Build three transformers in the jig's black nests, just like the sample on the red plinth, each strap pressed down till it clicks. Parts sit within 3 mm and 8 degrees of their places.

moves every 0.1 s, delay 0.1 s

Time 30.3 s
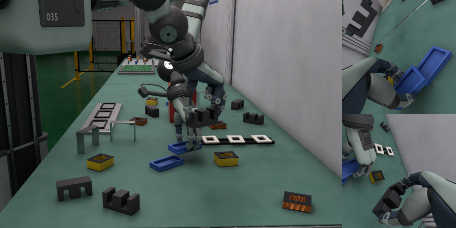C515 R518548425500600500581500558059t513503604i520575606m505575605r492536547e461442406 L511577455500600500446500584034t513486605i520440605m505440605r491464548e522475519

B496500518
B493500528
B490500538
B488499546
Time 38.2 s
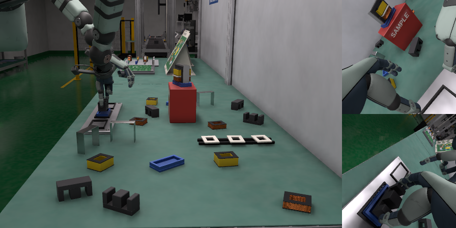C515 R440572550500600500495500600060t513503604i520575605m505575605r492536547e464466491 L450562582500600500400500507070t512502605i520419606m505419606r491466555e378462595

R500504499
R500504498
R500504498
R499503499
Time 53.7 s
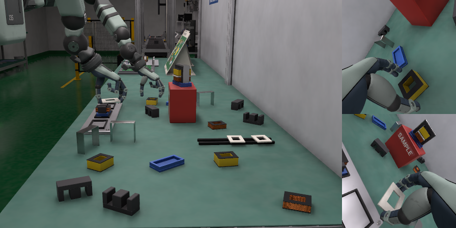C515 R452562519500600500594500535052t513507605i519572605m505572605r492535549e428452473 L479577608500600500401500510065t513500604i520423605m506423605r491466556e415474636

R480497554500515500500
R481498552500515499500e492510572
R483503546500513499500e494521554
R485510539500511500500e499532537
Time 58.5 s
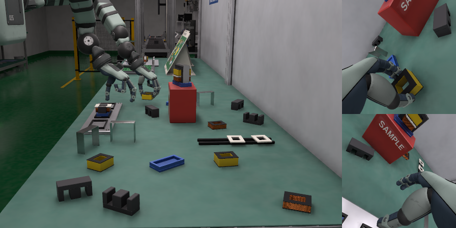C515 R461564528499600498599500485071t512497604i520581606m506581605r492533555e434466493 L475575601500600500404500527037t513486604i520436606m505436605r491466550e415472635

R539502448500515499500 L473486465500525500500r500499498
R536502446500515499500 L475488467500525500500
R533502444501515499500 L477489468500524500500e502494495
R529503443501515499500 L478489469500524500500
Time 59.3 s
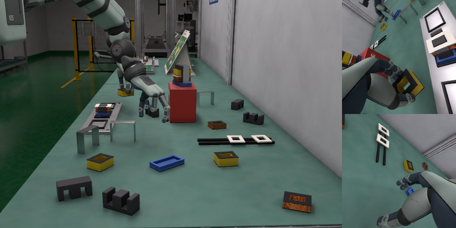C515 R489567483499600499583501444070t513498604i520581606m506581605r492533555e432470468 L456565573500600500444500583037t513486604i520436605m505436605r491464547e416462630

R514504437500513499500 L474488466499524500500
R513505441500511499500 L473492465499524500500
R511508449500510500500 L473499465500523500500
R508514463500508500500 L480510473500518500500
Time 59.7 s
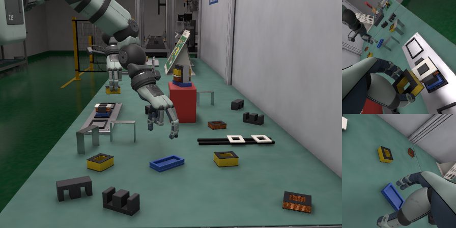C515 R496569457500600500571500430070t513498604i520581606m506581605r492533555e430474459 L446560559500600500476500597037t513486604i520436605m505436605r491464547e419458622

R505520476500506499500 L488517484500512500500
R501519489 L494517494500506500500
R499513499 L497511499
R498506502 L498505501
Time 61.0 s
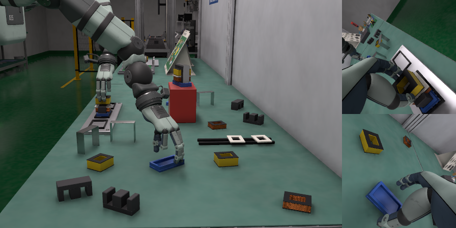C515 R499579445500600500565500424070t513498604i520581606m506581605r492533555e431484460 L440568550500600500495500600037t513486604i520436605m505436605r491464547e424463614

hold
R499499501t500504500i500499499m500497500
Rt500505500i500497499m500495500 L498501501499501500500
Ri500496500 L498502501
R498499501t500504500i500498500m500498500 L498503501
Rt500501500i500498500 L499502501
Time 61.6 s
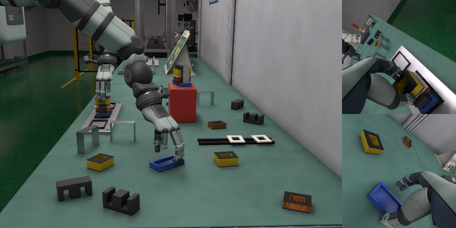C515 R499579445500600500565500424063t513502604i520578605m506577605r492533555e431484460 L440568550500600499496501600037t513486604i520436605m505436605r491464547e424464614

L499502501
L499502500
hold
hold
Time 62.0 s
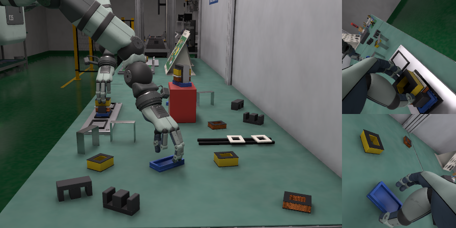C515 R499579446500600500565500424060t513504604i520576605m506576605r492533555e431484460 L440570550500600499496501600037t513486604i520436605m505436605r491464547e424465614

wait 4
L498500501
hold
hold
hold
R499505500t500504500i500496500m500497500 Lt501487498i499507499m501506498
R499510500t500508500i500492500m500493500 L499501501t500499500i500501500m500501500
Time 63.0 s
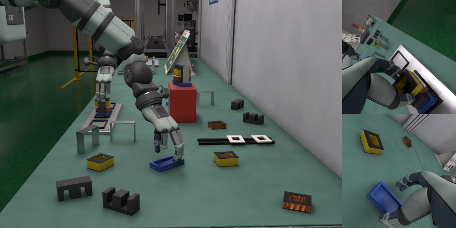C515 R499579445500600500565500424060t513504604i520576605m506576605r492533555e431484460 L440570550500600499496501600037t513486604i520436605m504436605r491464547e424465614

R499510500t500511500i500490500m500490500 Lt500501500i500499500m500499500
R499507500t499511500i500489500m500489500
R499503500t499511500i500489500m500489500 L498499501t500500499i500499500m500499500
Rt500503500i500495500m500495500 L498497501t500501500i500499500m500499500
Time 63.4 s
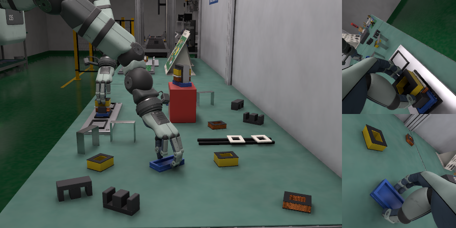C515 R499583445500600500565500424040t513514604i520566605m506567605r492533555e432488462 L440570550500600499496501600041t513488605i520435605m505435605r491464547e424465614

Ri500499500m500499500 L499495501t500504500i500495500m500495500
Rt501512498i499496499m500496498r500501499 L500492501t500507500i500492500m500492500r500501504
Rt502521495i499491498m499492497r500500497 L501484502501498500500t500509500i500490500m500490500
R499497501t502523494i499490498m499490497 L505477505501496500500t500510500i500489500m500490500r500501505
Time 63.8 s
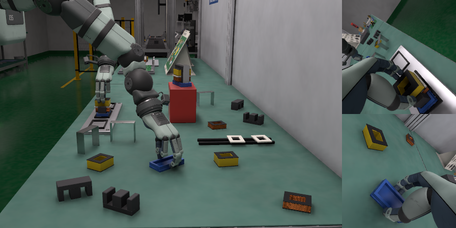C515 R499583445500600500565500424036t513515605i520563605m506563605r492534555e432488462 L440568551500600499496501600049t513491604i520430605m505430605r491465548e424464615

R498494500t502523494i499488498m499488497r500500498 L513479511500492500500t500510500i500489500m500490500r500501504
R498489500r500500498 L522487518500489500500t500511500i500490500m500489500r500501504e493496516
R497480503500498500500r500500498 L527496523500488500500t500510499i500492499m500490500
R495470507500495500500r500500498 L528502524500487500500i500495499
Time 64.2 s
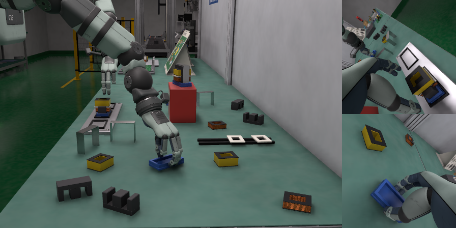C515 R499582445500600500565500424034t513516604i520563605m505563605r492534552e431486461 L445561555500600500486500599075t512504604i520416605m505417606r491466554e420458619

R486466517500492500500 L528506524500487500500
R477466527500489500500r500500498e490466483 L528507524500486500500
R469475539500487500500 L528506524500485499500
R464486546500486500500 L528505524500484499500
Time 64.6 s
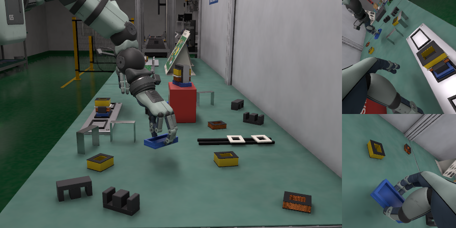C515 R494569452500600500573500431034t513516604i520562605m505563605r492534550e428472455 L457563565499600500467500594081t512510603i520411604m505411606r491467555e419462623

R462493549500485501500r500501499 L529505523500484500500
R463494549500484501500 L529505523500484500500
R464494548500484500500 L528506521500485499500
R463494549500483500500 L528506521500484499500
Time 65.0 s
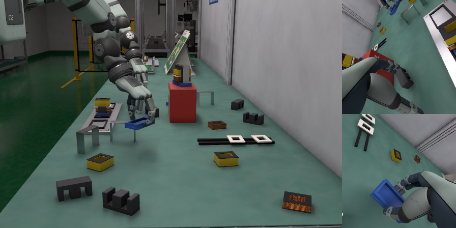C515 R479565471500600500586500449034t513516604i520562605m505563605r492535548e426464454 L470565574499600500446500584081t512511603i520411604m505411606r491467555e419466626

R462496549500483500500r500501499e506495516 L529506521500484500500
R462496549500484500500e508498520 L529505522500485500500
R462497549500484501500 L528506522500485500500
R462496549500484501500 L527506523500485499500
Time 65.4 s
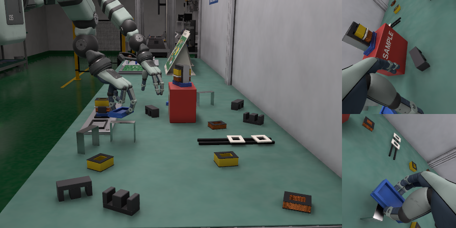C515 R464563491501600500596499471034t513516604i520562605m505563605r492536547e428461460 L482568583499600500429500570081t512511603i520411604m505411606r491467555e420471626

R462498549500485500500 L527506523500485499500
R462502546500486500500 L527506522500486499500
R468515539500487500500 L527507521500487500500
R476526529500489500500 L527509521501488500500
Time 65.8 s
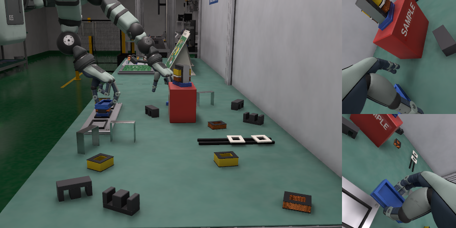C515 R448562511500600500600500492034t513516604i520562605m505563605r492536547e432461478 L494571593500600499416500554081t512511603i520411604m505411606r491467555e422477624

R486530516500493501500 L524512518501489500500
R494527506501495500500e505527501 L520514514500490499500
R498520500e503519495 L511514508500494499500
R498512499e502513496 L503511502
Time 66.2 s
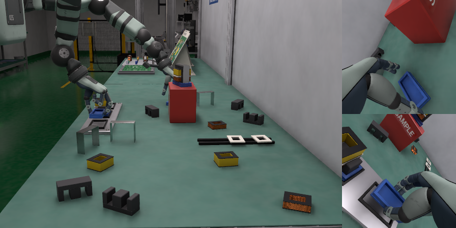C515 R442574520500600500600500505034t513516604i520562605m505563605r492536547e435471488 L505576602499600499408500539081t512511603i520411604m505411606r491467555e424487619

R498504500500500500500 L499505500
hold
hold
hold
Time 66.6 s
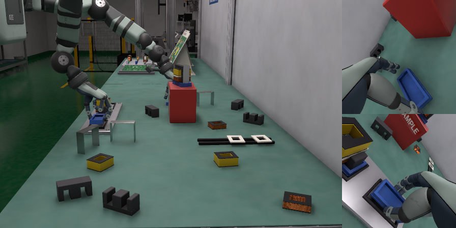C515 R442577520500600500600500505034t513516604i520562605m505563605r492536547e436475487 L506579602500600500407500538081t512511603i520411604m505411606r491467555e424491618

hold
hold
R498500499 L498498498
R498500498t501523494i499488497m500489497r500501500
hold
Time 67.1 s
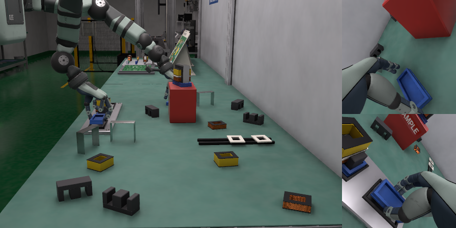C515 R442577520500600500600500505034t513516604i520562605m505563605r492536547e436475487 L506579602500600500407500538081t512511603i520411604m505411606r491467555e425491617

hold
hold
hold
R499500500501500500500
R499502500
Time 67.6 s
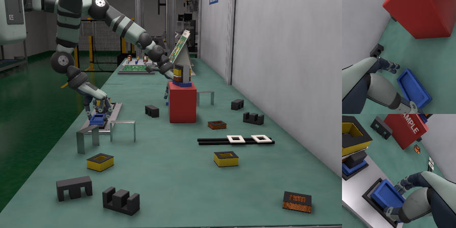C515 R442577519500600500600500505034t512516604i520562605m505563605r492537547e436475487 L506579602500600500407500538081t512511603i520411604m505411606r491467555e425491617

R499503499
R498503499
R499503499
R499504499
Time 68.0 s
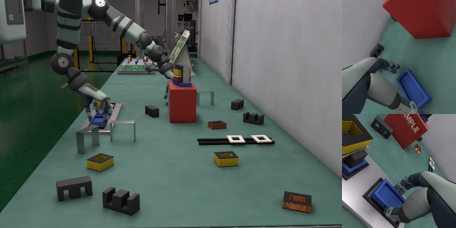C515 R442578519500600501600500505034t512516604i520562605m505563605r492537547e436476486 L506579602500600500407500538081t512511603i520411604m505411606r491467555e425491617

R498503500
R498502500
hold
R499501499
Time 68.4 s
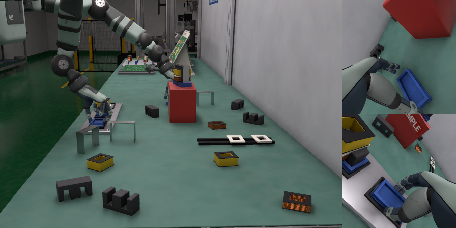C515 R442580519500600501600500505034t512516604i520562605m505563605r492537547e436477486 L506579602500600500407500538081t512511603i520411604m505411606r491467555e425491617

hold
hold
L498504499
L498509499
L498509499
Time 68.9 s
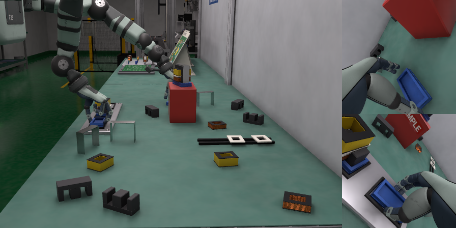C515 R442580519500600501600500505034t512516604i520562605m505562605r492537547e436477486 L506580602500600500407500538081t512511603i520411604m505411606r491467555e425491617

L498506499
hold
hold
L499499499
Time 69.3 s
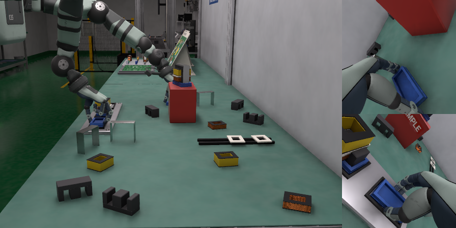C515 R442580519500600501600500505034t512516604i520562605m505562605r492537547e436477486 L505583602500600500407500538081t512511603i520411604m505411606r491467555e424494616

hold
hold
Rt502517496i499491498m500492498 Lt500498501i500502501m500501500
R499502499t500506499i500497499m500497499 Lt500495501i500505501m500505499
Rt500499500i500501500m500501500 Lt500492501i500508501m500508500
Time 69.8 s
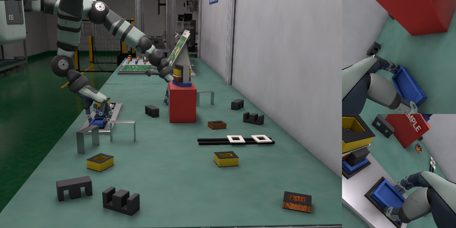C515 R442580519500600501600500505034t512516604i520562605m505562605r492537547e436477486 L506583602500600500407500538081t512510603i520411604m505411606r491467555e424494616

R498501499 Lt500490501i500505500m500510500
R498499499i500501500 L498498499t500491501i500505500m500505500
R499497499t500501500i500502500m500502500 L498496499t501499501i500502500m500501500
R499495500t500498500i500503500m500504500 L498493499t501490502i499506501m500506500r500499498
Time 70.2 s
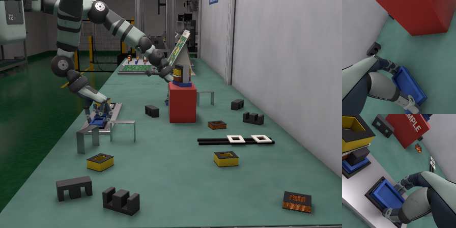C515 R442580519500600501600500505038t512513605i520564605m505563605r492537547e436477486 L505583602500600500407500538075t512505604i520417605m505418605r491467555e424494616

R499493500t500494500i500506500m500508500r500499502 L497488499t500481502i499511502m500511500r500500497
R499485499500501500500t500491500i500509500m500509500r500498505 L490480497500504500500t500477503i499512502m500512500
R499475495500502500500t500490500i500511500m500510500r500498506 L481474495500509500500t500476502i499514501m500513499r500500498
R502467484500503500500t500490500i500511500m500510500r500499505 L473477492500513500500r500500498e493472521
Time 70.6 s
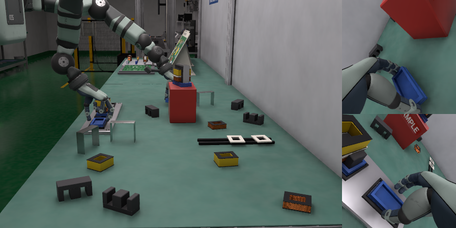C515 R442577519500600501600500505049t512508605i520570605m505571605r492535549e435474486 L504579601500600500408500540073t512504605i520419606m505419605r491466553e424488619

R506466470500504500500t500489500i500511500m500511500r500499504 L467484490500515500500r500500498
R511476454500505500500t500489499i500511500m500511500e484477437 L464490488500516500500i500513501r500500498
R514488443500506500500t500492499m500508500e477490423 L463492487500517500500
R516497437500507500500e468498419 L463494488500518501500r500499498
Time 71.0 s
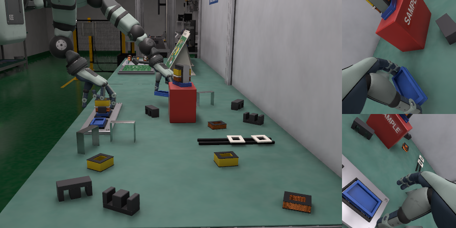C515 R445564508500600501600500499077t512495605i520585605m505584605r492534555e432462471 L492572598501600500418501558073t512505605i520420606m505419605r491466550e420477628

R518499436500507500500e461503426 L463495489500518501500
R517500438500507500500 L463497490500518500500
R517500439500507500500 L463497490500519500500r500499498
R516501440500507500500 L463496490500519500500
